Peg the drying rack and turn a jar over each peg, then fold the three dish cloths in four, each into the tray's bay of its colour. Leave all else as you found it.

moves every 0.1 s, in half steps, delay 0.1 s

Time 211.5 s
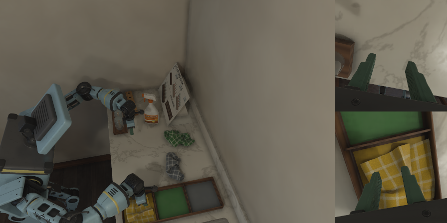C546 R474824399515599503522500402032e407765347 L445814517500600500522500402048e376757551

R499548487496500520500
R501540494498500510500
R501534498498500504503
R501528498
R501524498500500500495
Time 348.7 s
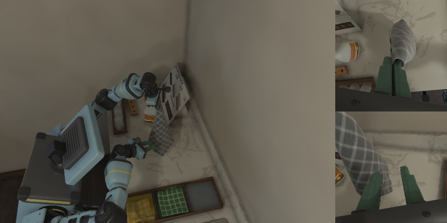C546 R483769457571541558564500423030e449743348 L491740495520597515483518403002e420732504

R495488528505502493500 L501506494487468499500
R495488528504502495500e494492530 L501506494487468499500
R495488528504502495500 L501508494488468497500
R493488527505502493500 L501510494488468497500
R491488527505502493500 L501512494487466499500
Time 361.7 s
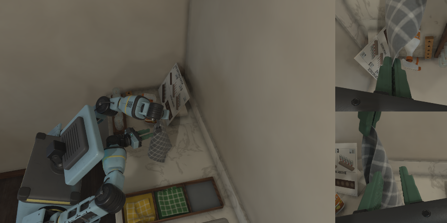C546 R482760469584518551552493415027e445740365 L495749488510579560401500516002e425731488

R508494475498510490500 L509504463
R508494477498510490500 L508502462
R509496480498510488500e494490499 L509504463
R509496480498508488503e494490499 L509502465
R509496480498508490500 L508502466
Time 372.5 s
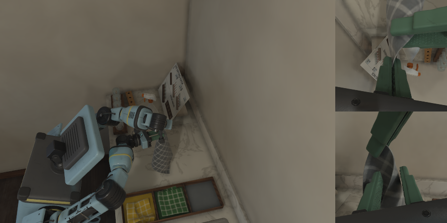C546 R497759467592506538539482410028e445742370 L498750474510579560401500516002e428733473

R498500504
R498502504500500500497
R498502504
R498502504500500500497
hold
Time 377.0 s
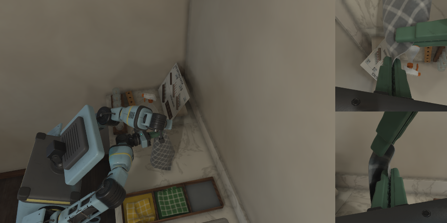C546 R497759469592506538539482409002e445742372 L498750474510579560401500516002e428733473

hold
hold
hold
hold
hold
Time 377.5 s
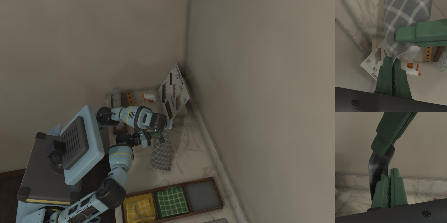C546 R497759469592506538539482409002e445742372 L498750474510579560401500516002e428733473

hold
hold
hold
hold
hold
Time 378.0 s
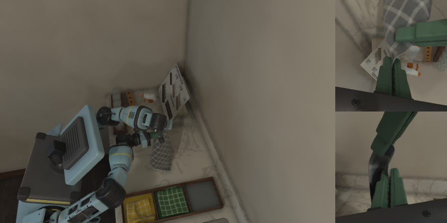C546 R497759469592506538539482409002e445742372 L498750474510579560401500516002e428733473

hold
hold
hold
hold
hold
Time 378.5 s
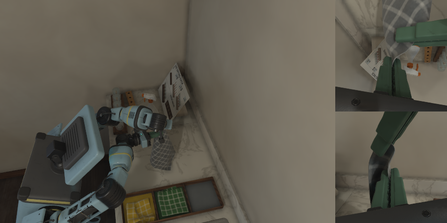C546 R497759469592506538539482409002e445742372 L498750474510579560401500516002e428733473

hold
hold
hold
hold
hold
hold
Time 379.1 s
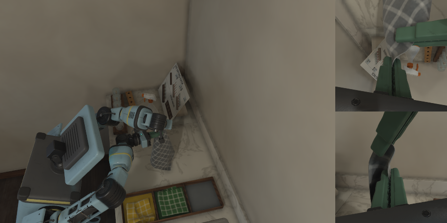C546 R497759469592506538539482409002e445742372 L498750474510579560401500516002e428733473

hold
hold
hold
hold
hold
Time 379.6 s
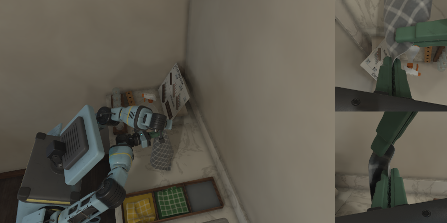C546 R497759469592506538539482409002e445742372 L498750474510579560401500516002e428733473

R496508500491494501500 L498500504491498496500
R488516502481488503500 L496500509483496493500
R484518502478486506500 L492498514480496491500e483482545
R483520504478486506509 L492498514480496491500
R483524504478486506500 L494496515479496489500
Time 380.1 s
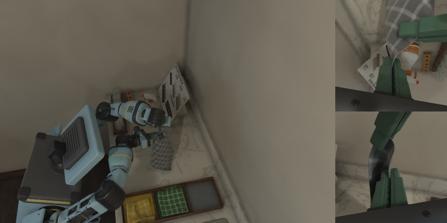C546 R495761469589513544546472416002e445741369 L497751476512585551401506513002e426731479

R484526502477486508500 L495498513479496489500
R484526502477486508500e493484491 L494498515478494491500
R482524501478486506500 L494496515478494491500
R482524501478486506509 L494496515479496489500
R484524502478488506500 L495496513481496490500
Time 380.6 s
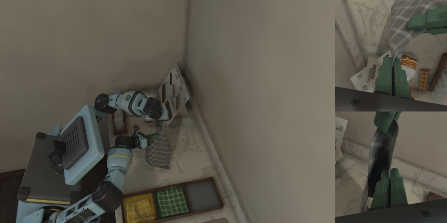C546 R491767470582526551557459429003e443737366 L495751479518592535402517507002e422729493

R489516500485492504500 L498494510
R494510499494496504509 L500494504
R499506497
hold
hold
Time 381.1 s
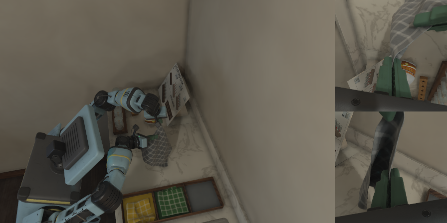C546 R490769470578532553562455436003e443736365 L495751480521593529402520504002e420729499

hold
hold
hold
hold
hold
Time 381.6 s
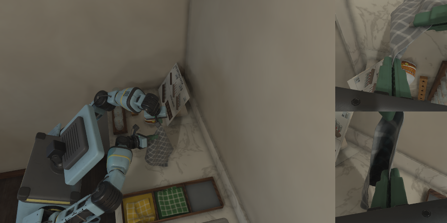C546 R490769470578532553562455436003e443736365 L495751481521593529402520504002e420729499

hold
hold
hold
hold
hold
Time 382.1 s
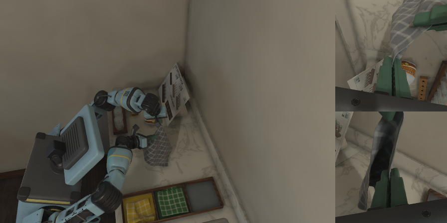C546 R490769470578532553562455436003e443736365 L495751481521593529402520504002e420729499

hold
hold
hold
hold
hold
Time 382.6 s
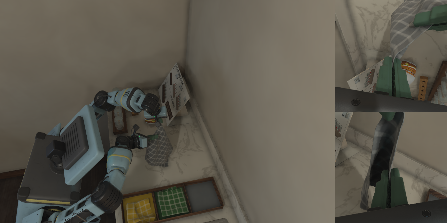C546 R490769470578532553562455436003e443736365 L495751481521593529402521504002e420729499

hold
hold
hold
hold
hold
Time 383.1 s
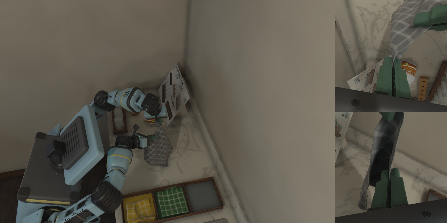C546 R490769470578532553562455436003e443736365 L495751481521593529402521504002e420729499

hold
hold
hold
hold
hold
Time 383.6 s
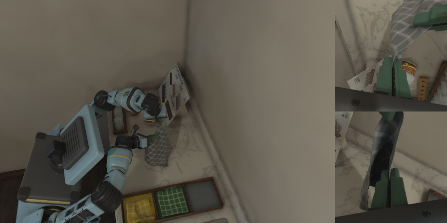C546 R490769470578532553562455436003e443736365 L495751481521593529402521504002e420729499

hold
hold
hold
hold
hold
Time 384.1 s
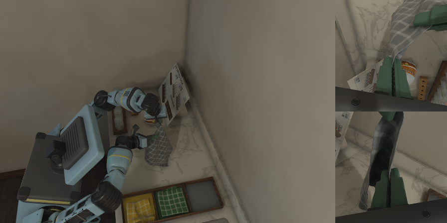C546 R490769470578532553562455436003e443736365 L495751481521593529402521504002e420729499

R494512498492496503500 L496500509493498497500
R490520493485492504500 L491502516485496494500
R489522491481490505500 L487500521482496490500
R487522490481488505500 L485500520484496491500
R488520488481488505500 L486502518483496493500
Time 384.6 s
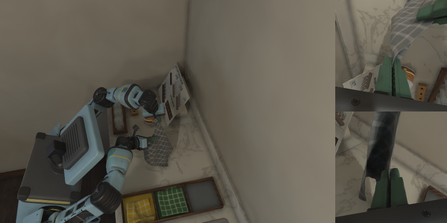C546 R488772468574540554567450444002e442735364 L492752484525595520403525500002e417730506

R488520486482490506500 L488502519483496493500
R488520486482490506500e492488492 L487502521483496493500
R488520488481488505500 L485502520483496493500
R488520488481488505500 L486502518483496493500
R489518489483490504500 L490502518483496493500
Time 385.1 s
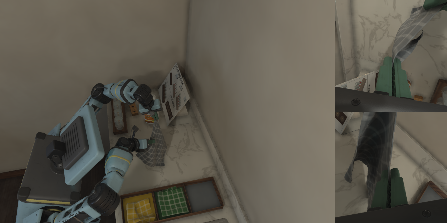C546 R485776466567551554574445461002e441732361 L489753488530595507405531493002e412733518

R495514491488494502500 L495500511
R498508495495498502500 L498498506496498498500
hold
hold
hold
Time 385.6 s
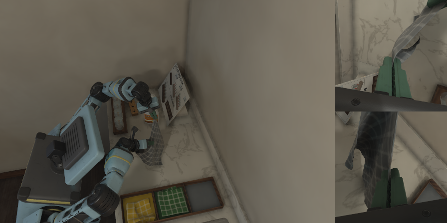C546 R484778464564556553576444467002e441732360 L487754490533595502406533490002e409735523

hold
hold
hold
hold
hold
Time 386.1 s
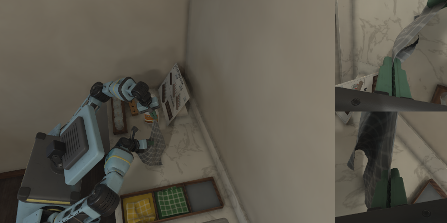C546 R484778465564556553576444467002e441732360 L487754490533595502406533490002e409735523

hold
hold
hold
hold
hold
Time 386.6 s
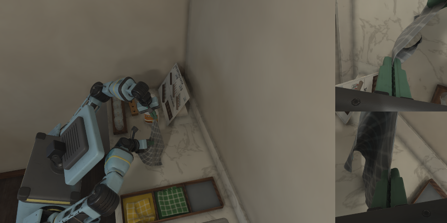C546 R484778465564556553576444467002e441732360 L487754490533595502406533490002e409735523

hold
hold
hold
hold
hold
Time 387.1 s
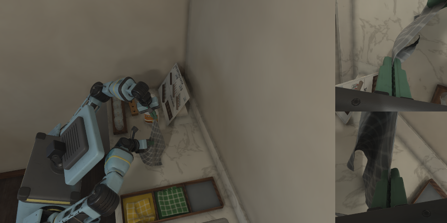C546 R484778465564556553576444467002e441732360 L487754490533595502406533490002e409735523

hold
hold
hold
hold
hold
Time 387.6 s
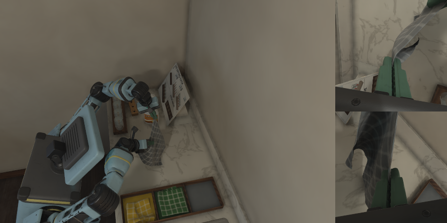C546 R484778465564556553576444467002e441732360 L487754490533595502406533490002e409735523

hold
hold
hold
hold
hold
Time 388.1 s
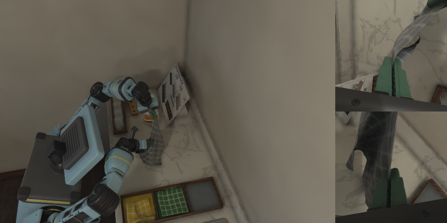C546 R484778465564556553576444467002e441732360 L487754490533595502406533490002e409735523

hold
hold
hold
hold
hold
R498502490493498501500 L490502509496498498500
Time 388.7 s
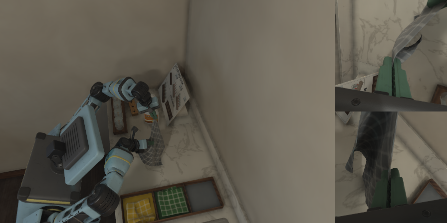C546 R484778465564556553576444467002e441732360 L487754490533595502406533490002e409735523

R494502484486492503500 L480506517493498495500
R491500481482490506500 L477508523490498493500
R491500481482490506500 L477506523489496495500
R492500479483492504500 L478506521490496498500e481526535
R492500477483492504500 L479506519491498496500
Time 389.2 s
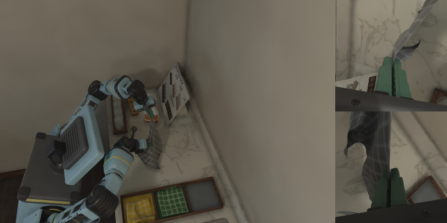C546 R482777461558564550580443481002e440731358 L482756494536593496407535486002e403738530

R492498477482490506500 L478508521491498496500
R492500477482490506500 L476508520491498496500
R492500479483490504500 L476506520491496496500e477526529
R493500480483492504500 L479506519491496496500e485530526
R497500486488496502500 L487504514e490522518
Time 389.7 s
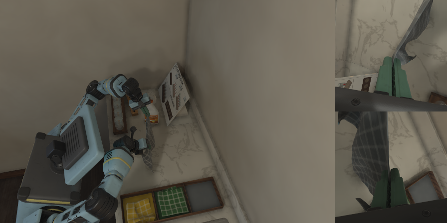C546 R479777456551573545583444497002e440730355 L476758499540591489409537481002e398745539

R499500493496498500500
hold
hold
hold
hold
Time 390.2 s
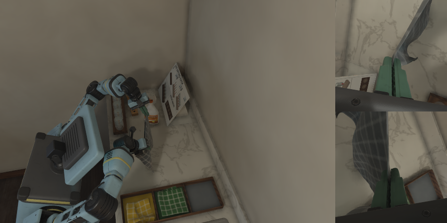C546 R479777455550575544583444500002e440730354 L475758499540591488409537480002e396747541

hold
hold
hold
hold
hold
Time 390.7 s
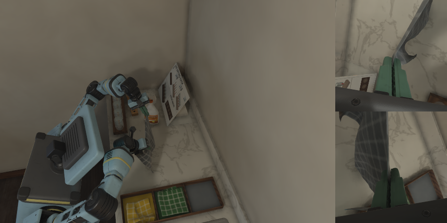C546 R479777455550575544583444500002e440730354 L475758499540591488409537480002e396747541

hold
hold
hold
hold
hold
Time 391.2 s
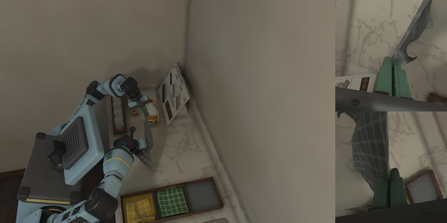C546 R479777455550575544583444500002e440730354 L475758499540591488409537480002e396747541

hold
hold
hold
hold
hold
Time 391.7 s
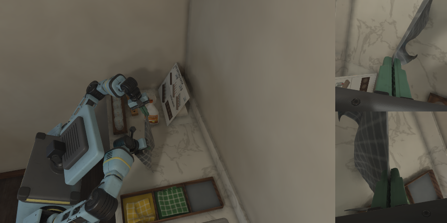C546 R479777455550575544583444500002e440730354 L475758499540591488409537480002e396747541

hold
R501492492497498501500 L490504509501500498500
R499484487492494503500 L480508516
R498480484492494503500 L474510519500498496500
R496480485492494503500 L474510519
R496480485492494503500 L476510520502500496500
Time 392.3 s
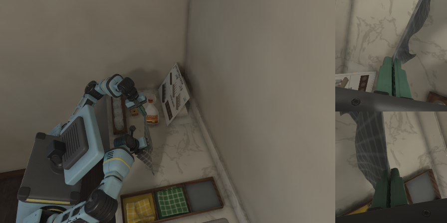C546 R478773453547577543584446506002e440730353 L471760502542590488410540480002e393750544

R496478485492494503500 L477510518502500496500
R498478484492492503500 L477510518
R498476484491492501500 L475510518501500498500e482526516
R498478484491494501500 L474512519502500496500e480528517
R497480486492494503500 L476512520502498496500
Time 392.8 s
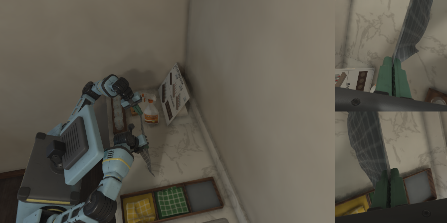C546 R477768449542581540584448516002e440729352 L465762506545588488412543481002e387755548

R498486488 L484506513
hold
hold
hold
hold
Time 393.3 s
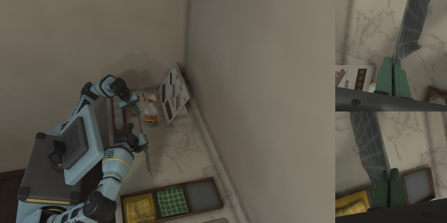C546 R476766448540583539585450519002e439729351 L462763508546588489412544481002e384757551

hold
hold
hold
hold
hold
hold
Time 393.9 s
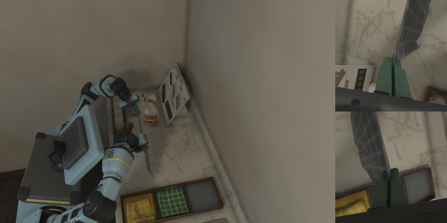C546 R476766448540583539585450519002e439729351 L462763508546588489412544481002e384757551

hold
hold
hold
hold
hold
